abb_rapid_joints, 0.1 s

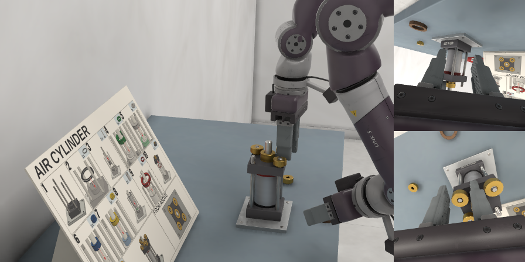R joints -21 42 32 80 0 26 23, 451 -37 141, 0 0 -100, 3 100 0, 35. L joints 4 52 64 95 -32 -80 -20, 350 91 80, 66 -48 -58, 59 81 0, 42. Torso joints 889. Base. Camera 173 1162 633, 34 -87 -35, -93 -37 1
T_ROB_R: MoveAbsJ [-21.3,41.6,31.9,80.3,-0.1,26.3,22.9], vmax, fine, tool0;
T_ROB_R: g_MoveTo 34.8;
T_ROB_L: MoveAbsJ [3.6,52.0,64.1,95.1,-32.1,-80.4,-19.6], vmax, fine, tool0;
T_ROB_L: g_MoveTo 42.0;
Set_torso [888.8];
Set_base [0.0,0.0,0.0];

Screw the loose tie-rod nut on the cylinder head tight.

T_ROB_R: MoveAbsJ [-20.7,41.5,32.0,80.4,-0.3,26.2,-6.0], vmax, fine, tool0;
T_ROB_R: g_MoveTo 39.8;
